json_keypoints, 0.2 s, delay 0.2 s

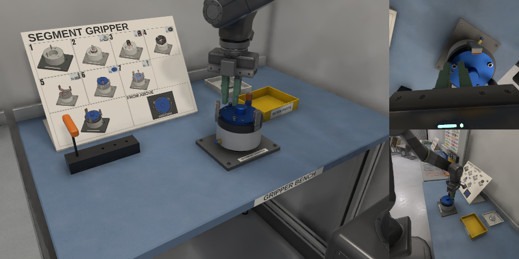R 514 107 120, 0 -1 -100, -84 -55 0, 15. Base. Camera -38 579 459, 72 -48 -51, -55 -84 1
{"arm": {"points": [513.7, 107.6, 240.2, 528.1, 116.6, 120.2, 498.9, 97.4, 120.3]}, "base": [0.0, 0.0, 0.000]}

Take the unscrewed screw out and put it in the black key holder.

{"arm": {"points": [513.8, 106.1, 239.5, 530.2, 101.3, 119.4, 496.8, 111.7, 119.5]}, "base": [-0.2, -0.2, 0.000]}
